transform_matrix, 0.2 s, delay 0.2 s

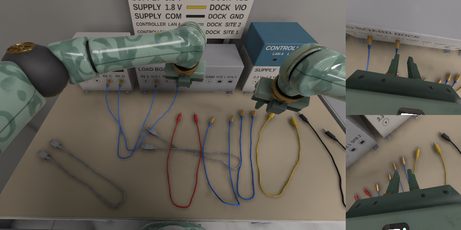R 460 -278 100, 36 -15 -92, -39 -92 0, 22. L 568 -38 96, 41 -3 -91, -10 -99 -1, 23. Base. Head 0 54. Camera 152 0 473, 59 0 -80, 0 -100 0
right matrix: 0.851 -0.387 0.356 0.460 -0.355 -0.922 -0.152 -0.278 0.387 0.003 -0.922 0.100; gripper: 0.022
left matrix: 0.907 -0.101 0.410 0.568 -0.097 -0.995 -0.030 -0.038 0.411 -0.012 -0.912 0.096; gripper: 0.023
base: 0.000 0.000 0.000
head: 0.000 0.934

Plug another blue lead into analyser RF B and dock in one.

right matrix: 0.850 -0.388 0.357 0.460 -0.355 -0.922 -0.155 -0.310 0.389 0.005 -0.921 0.100
left matrix: 0.844 -0.393 0.365 0.485 -0.367 -0.919 -0.143 -0.106 0.392 -0.013 -0.920 0.080
head: 0.000 0.932
